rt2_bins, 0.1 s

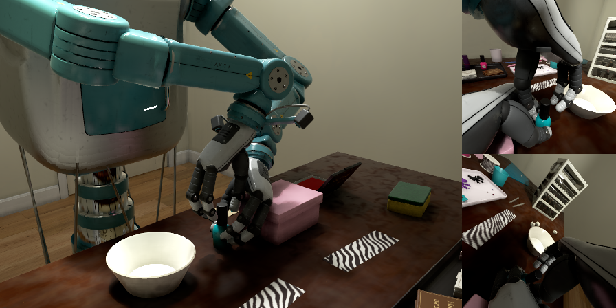R 472 -45 69, 0 0 -100, -9 -100 0, 33, tips 15 23 125, 21 70 125, 4 71 125. L 471 -43 28, -15 -69 -70, -98 21 0, 22, tips 15 -28 124, 21 -65 126, 4 -66 125. Camera 932 -492 367, -67 68 -31, 71 70 1

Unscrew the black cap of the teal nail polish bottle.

0 128 128 128 128 128 128 167 128 128 128 128 128 128 128 128 128 128 128 128 128 128 128 236 128 128 128 128 128 128 128 128 128
